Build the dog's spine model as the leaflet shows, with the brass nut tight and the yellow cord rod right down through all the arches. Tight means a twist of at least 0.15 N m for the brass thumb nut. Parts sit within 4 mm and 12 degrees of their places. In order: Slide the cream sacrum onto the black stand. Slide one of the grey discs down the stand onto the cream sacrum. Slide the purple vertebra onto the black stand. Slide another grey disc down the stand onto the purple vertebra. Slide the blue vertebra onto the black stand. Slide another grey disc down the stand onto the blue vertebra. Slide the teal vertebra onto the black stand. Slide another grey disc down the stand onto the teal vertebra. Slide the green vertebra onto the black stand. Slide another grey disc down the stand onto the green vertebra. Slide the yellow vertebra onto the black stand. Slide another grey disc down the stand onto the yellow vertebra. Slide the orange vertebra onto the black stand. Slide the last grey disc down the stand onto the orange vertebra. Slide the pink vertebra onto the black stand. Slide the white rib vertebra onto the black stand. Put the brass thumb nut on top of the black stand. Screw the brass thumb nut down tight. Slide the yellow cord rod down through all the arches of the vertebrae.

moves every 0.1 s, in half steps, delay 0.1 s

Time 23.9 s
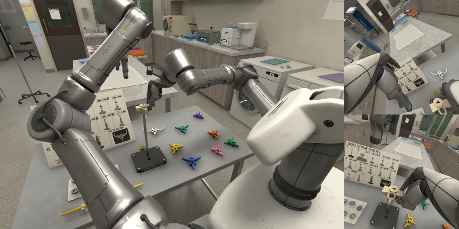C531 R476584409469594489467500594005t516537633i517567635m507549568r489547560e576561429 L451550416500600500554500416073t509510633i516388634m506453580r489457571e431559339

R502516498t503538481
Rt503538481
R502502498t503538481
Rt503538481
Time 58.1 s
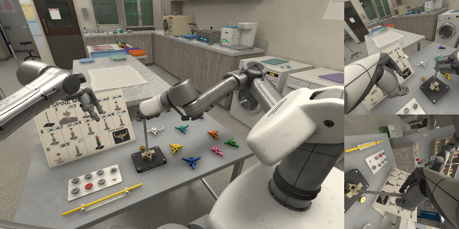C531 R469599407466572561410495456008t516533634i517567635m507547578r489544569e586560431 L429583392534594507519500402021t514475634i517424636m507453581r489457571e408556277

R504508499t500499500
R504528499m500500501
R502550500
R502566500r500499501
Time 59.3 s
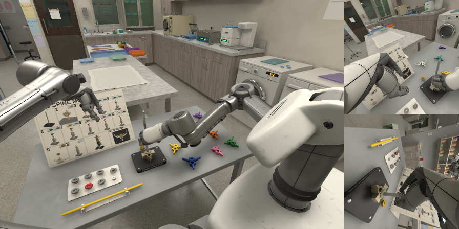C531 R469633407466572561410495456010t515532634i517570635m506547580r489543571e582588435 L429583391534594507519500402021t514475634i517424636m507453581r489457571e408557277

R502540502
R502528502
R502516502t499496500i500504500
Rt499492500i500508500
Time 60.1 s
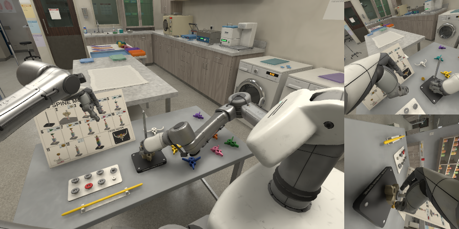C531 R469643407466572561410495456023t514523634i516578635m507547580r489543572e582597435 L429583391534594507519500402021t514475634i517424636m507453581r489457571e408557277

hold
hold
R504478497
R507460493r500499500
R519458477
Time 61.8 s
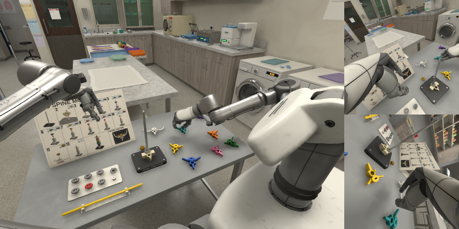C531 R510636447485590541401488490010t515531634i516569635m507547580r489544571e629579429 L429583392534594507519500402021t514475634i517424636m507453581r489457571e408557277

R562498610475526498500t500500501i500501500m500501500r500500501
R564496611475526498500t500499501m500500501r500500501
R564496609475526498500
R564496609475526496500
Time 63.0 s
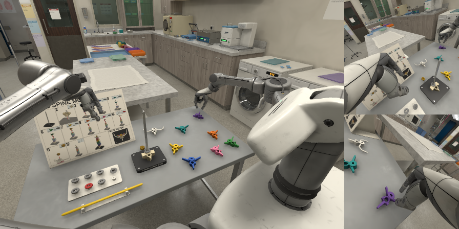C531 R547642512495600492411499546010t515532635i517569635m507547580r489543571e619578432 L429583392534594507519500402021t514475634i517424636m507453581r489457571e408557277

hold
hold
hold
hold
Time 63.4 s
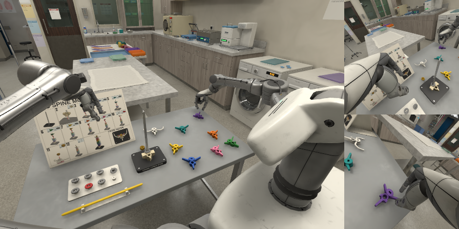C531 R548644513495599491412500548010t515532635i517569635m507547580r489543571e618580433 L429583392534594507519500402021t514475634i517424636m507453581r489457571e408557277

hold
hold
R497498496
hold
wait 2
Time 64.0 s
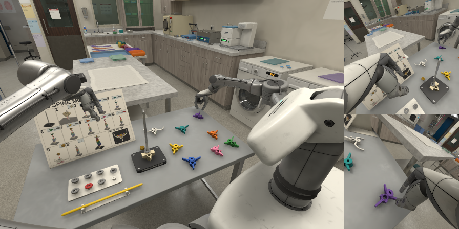C531 R548644513495599491412500548010t515532635i517569635m507547580r489543571e618580433 L429583392534594507519500402021t514475634i517424636m507453581r489457571e408557277

R500510498
R500522498
R500530498
R502530498
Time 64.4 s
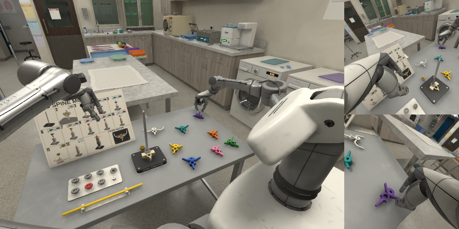C531 R548647513495599491412500548010t515532635i517569635m507547580r489543571e617581433 L429583392534594507519500402021t514475634i517424636m507453581r489457571e408557277

R502526498
R502520498
R499510496
hold
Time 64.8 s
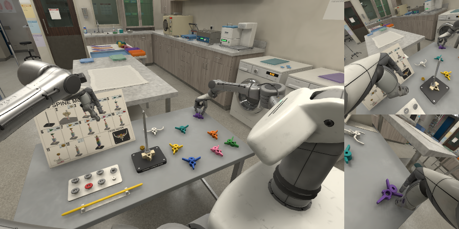C531 R548653513495599491412500548010t515532635i517569635m507547580r489543571e617585433 L429583392534594507519500402021t514475634i517424636m507453581r489457571e408557277

hold
Rt501503500
Rt501506500i500497501
hold
Rt501505500i500495500
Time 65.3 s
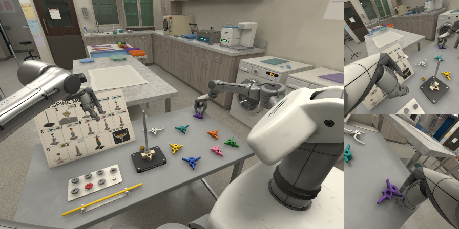C531 R548653513495599491412500548007t516535635i517569636m507547580r489543571e617585433 L429583392534594507519500402021t514475634i517424636m507453581r489457571e408557277

Rt501505500i501493500
Rt501505500i501493500
Rt501505500i501493500
hold
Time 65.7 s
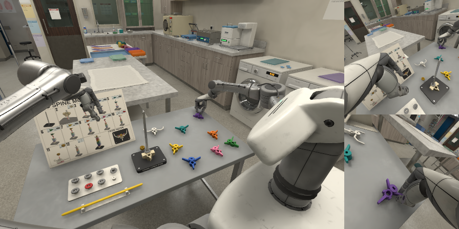C531 R548653513495599491412500548000t517541635i517561636m507547580r489543571e617585433 L429583392534594507519500402021t514475634i517424636m507453581r489457571e408557277

Rt502515494i503483493m500500499r500500499
Rt504531485i506469483m500500496r500500497
Rt506541476i509460474r500500497
Rt505540477m500500497r500500497
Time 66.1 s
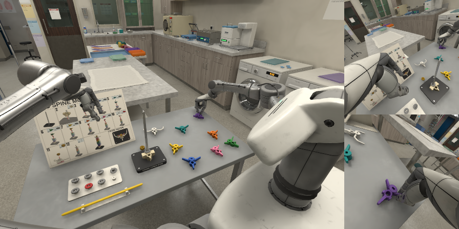C531 R548653513495599491412500548000t517543634i518559636m507547578r489543570e617585433 L429583392534594507519500402021t514475634i517424636m507453581r489457571e408557277

R502496498t506540477i509460475m500500497r500500497
R502486498t505539477m500500497r500500497
R500476498t505539477m500500497r500501497
R500470498t505539477i509459474m500500497r500501497
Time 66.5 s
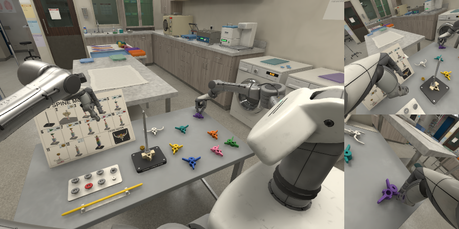C531 R548652513495599491412500548000t518544634i517559636m507547574r489544565e617584433 L429583392534594507519500402021t514475634i517424636m507453581r489457571e408557277

R500472498t505538478m500500497r500501497e486486504
R500482498t505538478m500500497r500501497e488490502
Rt505538478m500500497
Rt505538478m500501498r500501499
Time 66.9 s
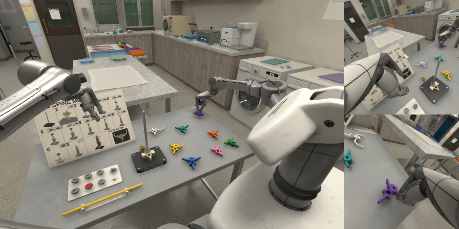C531 R548647513495599491412500548000t518544634i518559636m507547570r489545561e617581433 L429583392534594507519500402021t514475634i517424636m507453581r489457571e408557277

Rt505538478m500501498r500501499
R499494496t505538478m500501499 L502502498
R499476494t505538478 L499518494500498498500
R494456489t505538478 L494540491501494496500
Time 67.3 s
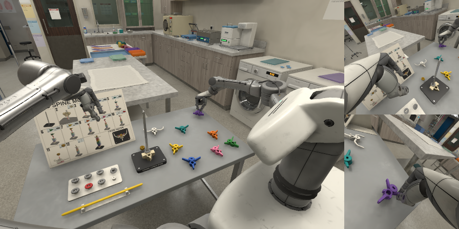C531 R548647513495599491412500548000t518544634i518559636m507549568r489546560e617581433 L429584392534594507519500402021t514475634i517424636m507453581r489457571e408557276

R476442463500504500500t505538478 L490566485501490496500
R456434438500506500500t505538478 L487588482503488493500
R445434424500506502500t505538478 L485600480503488493500
R443436422500506502500t505538478e516446483 L485604480503486491500e494532473
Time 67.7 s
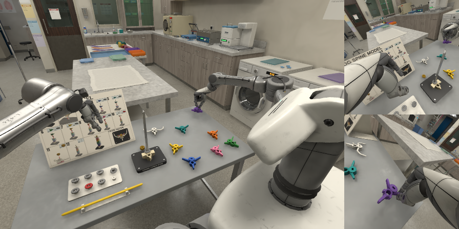C531 R541635504494599491414500550000t518544634i518559636m507549568r489546560e623571430 L427599389537592510526500403021t514475634i517424636m507453581r489457571e406564270

R443438422500508502500t505538478 L485606482503486491500
R443438422500508502500t505538478 L487604482503486493500
R443438420500506502500t504538478 L487604480503484493500
R443438422500506502500t504538478 L487602480505484491500
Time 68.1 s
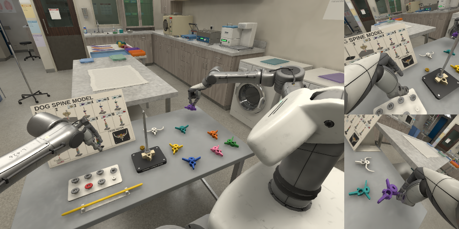C531 R531624490493599493416498555000t518544634i518559636m507549568r489546560e625563427 L424619386540590515534500406021t514475634i517424636m507453581r489457571e405569266

R443438422500506502500t504538478e487462492 L484600476505486491500
R443440422500506502500t504538478e481462493 L480594475503488493500
R443438420500506502500t504538478e477464494 L482570477503490495500
R443438422498508502500t504538478e473466494 L487546480502492498500
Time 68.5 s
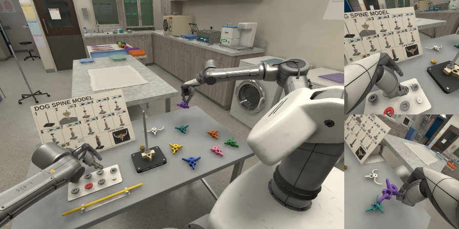C531 R518611474492599494419497558000t518544634i518559636m507549568r489546560e624555425 L421640382544587521544500410021t514475634i517424636m507453581r489457571e404578261

R445438422498508502500t504538478 L492522487
R445440422500506502500t504538478
R443438422500506502500t504538478
R443438422500506502500t504538478
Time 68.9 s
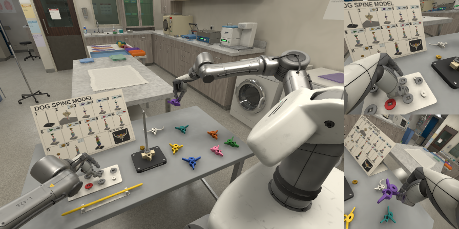C531 R506598457490599495422495563000t518544634i518559636m507549568r489546560e619547423 L419646380544587523547500412021t514475634i517424636m507453581r489457571e404581259

R443438422500506502500t504538478e449456488
R443438422500506502500t504538478
R445438422500506502500t504538478
R447444419500506502500t504538478
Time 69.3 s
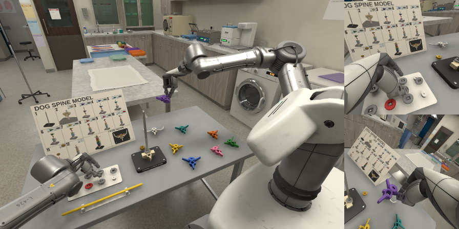C531 R494585441488599496426494567000t518544634i518559636m507549568r489546560e609538421 L419646380544587523547500412021t514475634i517424636m507453581r489457571e404581259

R450464413500508502500t504538478
R457484410502508502500t504538478e444466481
R470498424t504538478i509458473
R483502446500502502500t504538478
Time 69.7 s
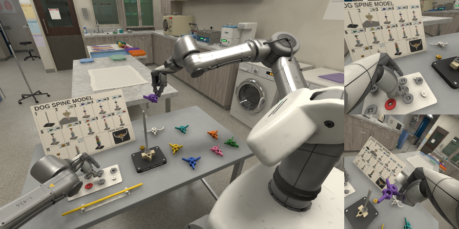C531 R483578423487599497429493571000t518544634i518559636m507549568r489546560e598531417 L419646380544587523547500412021t514475634i517424636m507453581r489457571e404581259

R496504472t504538478
Rt504538478
Rt504538478
R502498500t504538478
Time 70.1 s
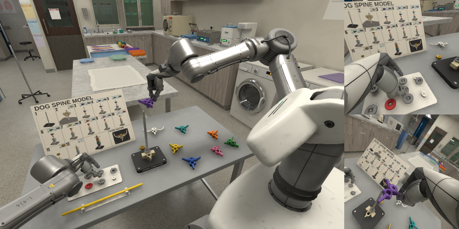C531 R480578416486599498430492571000t518544634i518559636m507549568r489546560e594529415 L419646380544587523547500412021t514475634i517424636m507453581r489457571e404581259

Rt504538478
Rt504538478
Rt504538478
R506498501500502500500t504538478
Rt504538479
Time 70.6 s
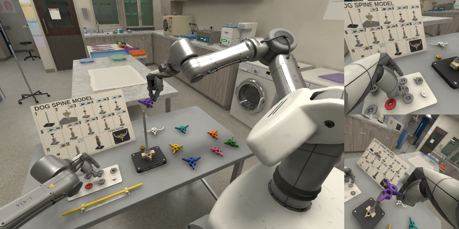C531 R480578416486599498430492571000t518544634i518559636m507549568r489546560e594529415 L419646380544587523547500412021t514475634i517424636m507453581r489457571e404581259

Rt504538479
Rt504538479
Rt504538478
R497500492t504538478
R485504482t504538479
R480508477502500502500t504538479
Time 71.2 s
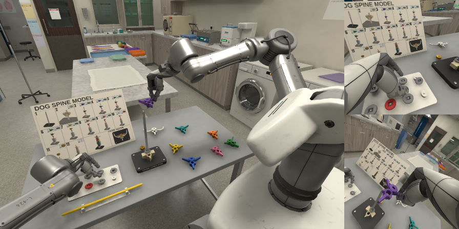C531 R480578416486599498431492572000t518544634i518559636m507549568r489546560e594529415 L419646380544587523547500412021t514475634i517424636m507453581r489457571e404581259

R482510479t504538479 L502498500
R490516485t504538479
R497520494t504538479
R502524498t504538479
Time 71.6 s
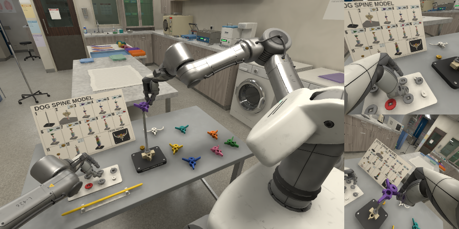C531 R475582411486599499431491572000t518544634i518559636m507549568r489546560e589529416 L419646380544587523547500412021t514475634i517424636m507453581r489457571e404581259

R504524499t504538479e497508505
R504522499t504538479
R504516497t504538479
R502512498t504538479
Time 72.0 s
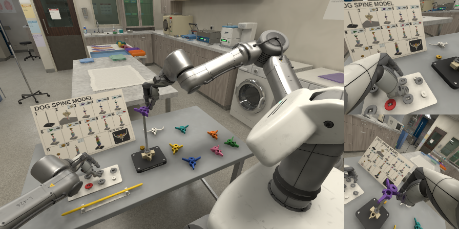C531 R476586411486599499431491572000t518544634i518559636m507549568r489546560e588530416 L419646380544587523547500412021t514475634i517424636m507453581r489457571e404581259

Rt504537479
R504500499t504537479
Rt504538479
Rt503537479
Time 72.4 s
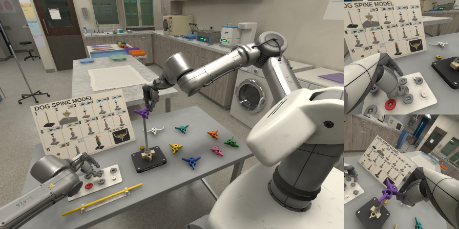C531 R476588411486599499431491572000t518544634i518559636m507549568r489546560e588531417 L419646380544587523547500412021t514475634i517424636m507453581r489457571e404581259

R502508500t503537479 L501504506
R502526500t503537479 L497516517
R502552500t503537479 L495524521
R504576499t503537479 L496528515502498500500
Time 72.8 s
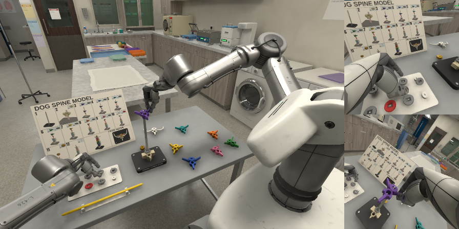C531 R475592411486599499431491572000t518544634i518559636m507549568r489546560e587534419 L418649382544587523546500411021t514475634i517424636m507453581r489457571e403583262

R504590499t503538479e482548527 L501522506
R504596499t503537479e480552527 L502510500500500500500
R504596497t503537479e478558528
R504596499t503537479e478564530
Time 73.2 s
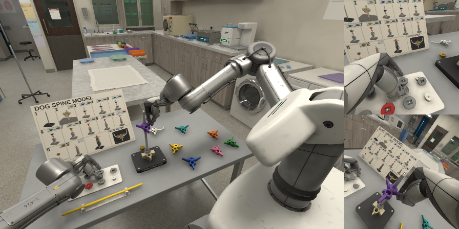C531 R475609411486599499431491572000t518544634i518559636m507549568r489546560e584542423 L417653383544587524547500412021t514475634i517424636m507453581r489457571e403586263

R502596500t503537479e478568528
R502594500t503537479e480570526
R504580499t503537479e483562519
R504556497t503537479e488546514
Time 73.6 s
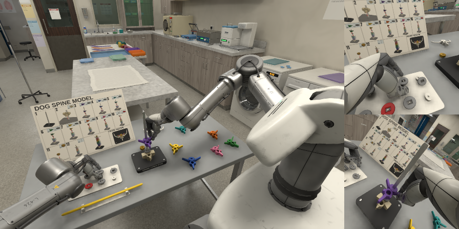C531 R475629411486599499431491572000t518544634i518559636m507549568r489546560e580555428 L417653383544587523547500412021t514475634i517424636m507453581r489457571e403585263

R504536499t503537479e493532509
R502522500t503537479e495522505
R502514500t503537479e496514503
Rt503537479
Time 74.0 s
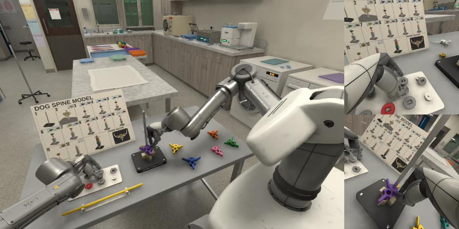C531 R476639411486599499431491572000t518544634i518559636m507549568r489546560e578562430 L417653383544587523547500412021t514475634i517424636m507453581r489457571e403585263

Rt503537479
Rt502529486i507466482 Lt501497500i500502500
Rt500510496i502488495 Lt501493500i500506500
Rt500500499i500501500 Lt502490500i500509500
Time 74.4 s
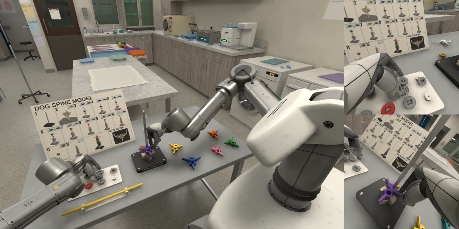C531 R476640411486599499431491572000t518544634i518559636m507549568r489546560e578563430 L417653383544587523547500412020t514474634i517424636m507453581r489457571e403585263

Rt500500499 Lt501495500i500506500
Rt500500499i500501500 Lt500499500i500506500
Rt500500501 Lt500497499i500504499m500500499
Rt500498500i500502499 Lt500495499i500504499m500500497r500499498
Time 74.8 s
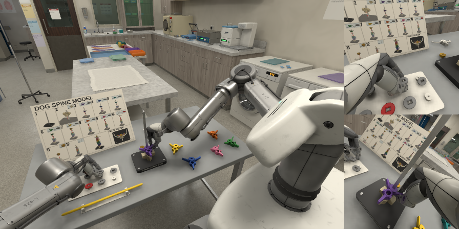C531 R475640411486599499431491572000t517542633i517562636m507549568r489546560e578563430 L417653383544587523547500412010t515469635i516431636m507453581r489457571e403585263

Rt499494500i499506499m500499503r500499503 Lt501493499i501505499m500500497r500500497
Rt499491500i499509499m500498505r500498506 Li501505499m500500497r500500497
Ri499505500m500499508r500497507 Lm500500497r500499498
Rr500499506
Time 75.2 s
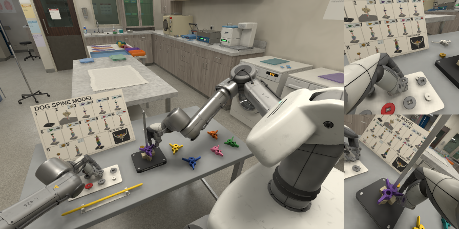C531 R476640412486599499431491572005t516536634i517567635m507547571r489545563e578563430 L417653383544587523547500412009t515468635i517431636m507453577r489457568e403585263

Rt500499500m500501504r500500505
Rm500500502
Rm500500502r500500502
Rm500500502 L502496500
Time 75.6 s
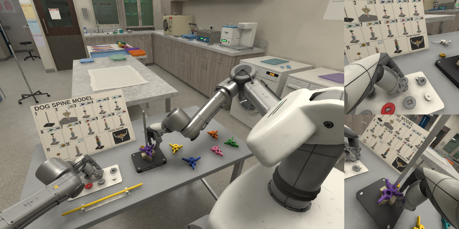C531 R476640412486599499431491572010t516532634i517569635m507547577r489544571e578563430 L417653383544587523547500412009t515468635i517431636m507453575r489455567e403585263

Rm500500502 L502488500
Rm500500502 L502478500
L504472499
L504474497
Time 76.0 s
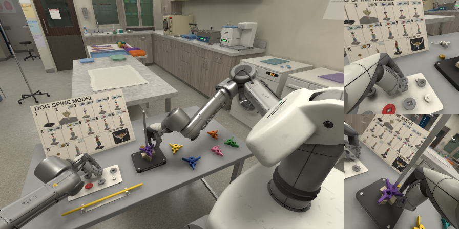C531 R476640412486599499431491572010t516532634i517569635m507547580r489544571e578563430 L417649383544587524547500412009t515468635i517431636m507453575r489455567e403583262

L502482500
L502492500
hold
hold
R514490510 L504484499e500486502
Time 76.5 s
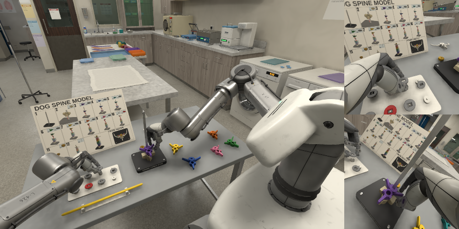C531 R475640412486599499431491572010t516532634i517569635m507547580r489544571e578563430 L417647383544587523547500412009t515468635i517431636m507453575r489455567e403582262

R528484524 L504466499
R547476539 L504446499
R561472551498500502500 L504436499
R566452548492500503500e594472495 L502444500
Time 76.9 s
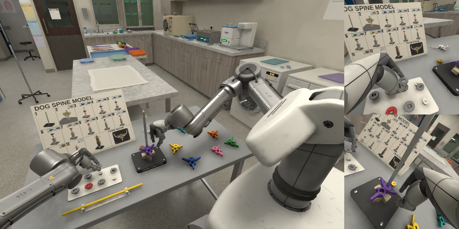C531 R482636418486599499431491572010t516532634i517569635m507547580r489544571e590561431 L417640383544587524547500412009t515468635i517431636m507453575r489455567e404577261

R567436538487500506500e599458484 L502460500
R563422528483498509500 L502478498
R562416522481498509500
R560416521481500507500
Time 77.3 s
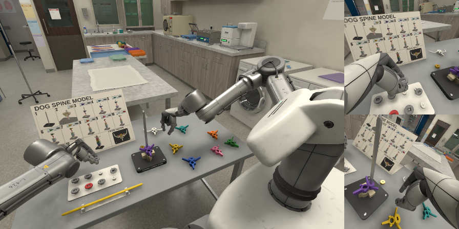C531 R495623425481597489431494572010t516532634i517569635m507547580r489544571e612552427 L417633383544587523547500412009t515468635i517431636m507453575r489455567e405574260

R555422517481500507500 L502498502
R545438513485498506500
R532458509490498504500
R515478506496500501500
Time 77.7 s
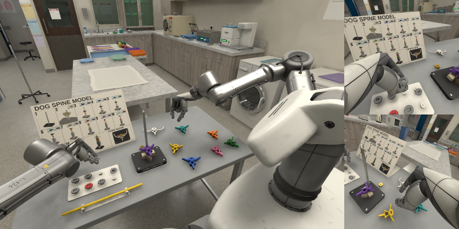C531 R505609428476594478430499572010t516532634i517569635m507547580r489544571e624548422 L418633383544587523547500412009t515468635i517431636m507453575r489455567e405574261

R504492501
hold
hold
Re496492499
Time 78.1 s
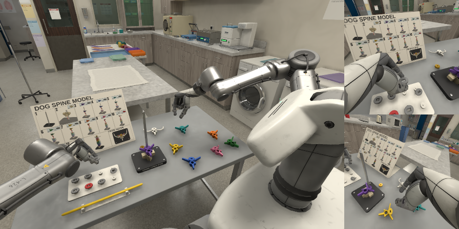C531 R506606429476594476430500572010t516532634i517569635m507547580r489544571e626547420 L417633383544587523547500412009t515468635i517431636m507453575r489455567e405574261

R504490497e496486499 L502490498e499492504
R502474498e496476501 L502476498e499478504
R502460500e496464503 L502458498e499464504
R502450500e496454501 L502448500e499456504
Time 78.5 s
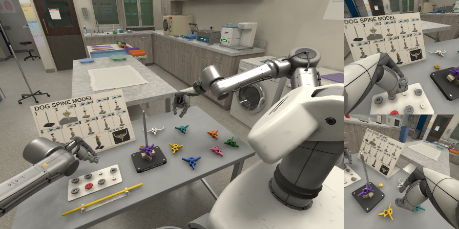C531 R506604429476594476430500572010t516532634i517569635m507547580r489544571e626544420 L417631383544587523547500412009t515468635i517431636m507453575r489455567e405572260

R502446500e498454500 L502446500e499454504
R502450500e498456500 L502450500e499456504
R502456498e496458503 L502456500e499458504
R502456498e496458503 L502456498e499458504
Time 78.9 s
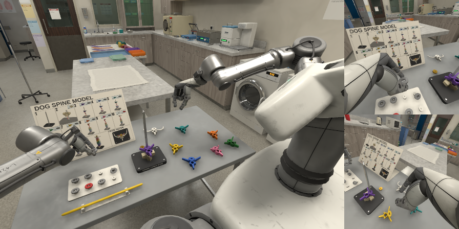C531 R506593429476594476430500572010t516532634i517569635m507547580r489544571e626534420 L417620383544587524547500412009t515468635i517431636m507453575r489455567e405562260

R502454498e496458503 L502454498e499458504
R502454500e496456501 L502454498e499458504
R504462499e496460503 L504460499e499462506
R502476500e495470505 L504474499e497470507
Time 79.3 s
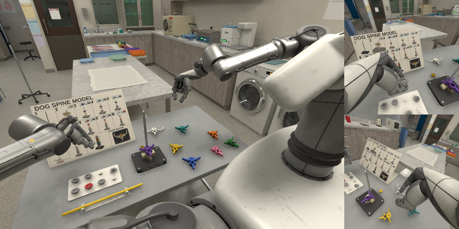C531 R506584429476594476430500572010t516532634i517569635m507547580r489544571e626525420 L417610383544587523547500412009t515468635i517431636m507453575r489455567e405553260

R502490498
hold
hold
hold
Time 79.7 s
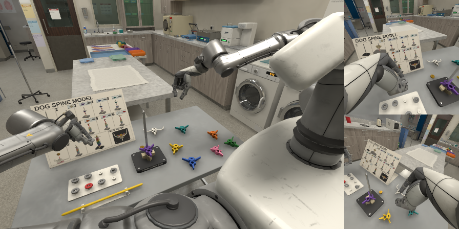C531 R506581429476594476430500572010t516532634i517569635m507547580r489544571e626521420 L417608383544587523547500412009t515468635i517431636m507453575r489455567e405549261

hold
B498500497
B489500484
B478501468
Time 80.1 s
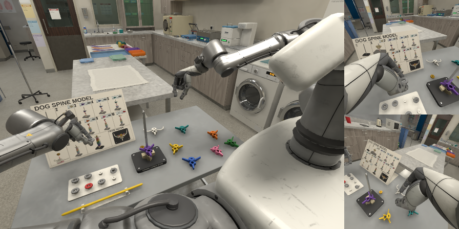C531 R507581429476594476431500572010t516532634i517569635m507547580r489544571e629521417 L418608384544587523546500411009t515468635i517431636m507453575r489455567e405549262

R509494494 B471502457
B472502459
B480501472
hold
